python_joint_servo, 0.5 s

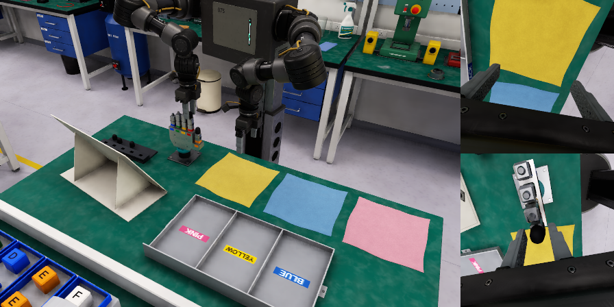R joints 100 0 -109 115 -69 1 104, 386 -19 227, 0 -1 -100, -98 -17 1, 34. L joints 93 35 -117 137 -70 -16 109, 351 237 183, 0 0 -100, -98 -18 0, 110. Torso joints 888. Base. Camera 1250 853 924, -64 -49 -59, -62 79 1
right.servo_j([1.741, -0.005, -1.907, 2.012, -1.198, 0.021, 1.815])
right.gripper.move(0.034)
left.servo_j([1.630, 0.602, -2.038, 2.392, -1.225, -0.278, 1.905])
left.gripper.move(0.110)
torso.move(0.888)
base.move(0.000, 0.000, 0.000)

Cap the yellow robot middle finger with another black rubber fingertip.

right.servo_j([1.782, 0.013, -1.876, 2.037, -1.211, 0.063, 1.826])
left.servo_j([1.629, 0.601, -2.038, 2.391, -1.225, -0.280, 1.906])
